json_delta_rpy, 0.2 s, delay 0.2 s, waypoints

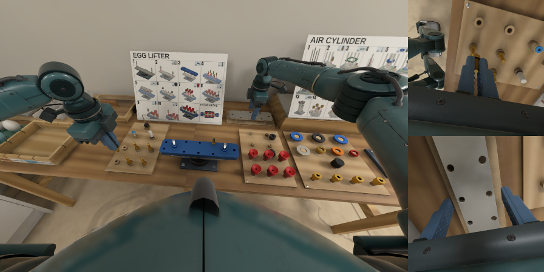R 625 -233 41, 0 0 -100, -100 10 0, 72. L 372 286 113, 0 0 -100, 100 -9 0, 7. Base. Head 0 49. Camera 107 0 455, 66 0 -75, 0 -100 0

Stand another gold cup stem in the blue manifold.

{"right": {"position": {"x": 0.0, "y": -0.1, "z": 0.4}, "rotation": {"roll": 0.1, "pitch": 0.0, "yaw": 0.6}}, "left": {"position": {"x": -1.2, "y": -98.6, "z": 1.3}, "rotation": {"roll": -0.1, "pitch": 0.1, "yaw": -0.1}, "grip": 0.00}, "base": {"forward": -0.3, "left": -0.3, "turn_left": 0.0}, "head": {"pan": 0.6, "tilt": -0.1}}
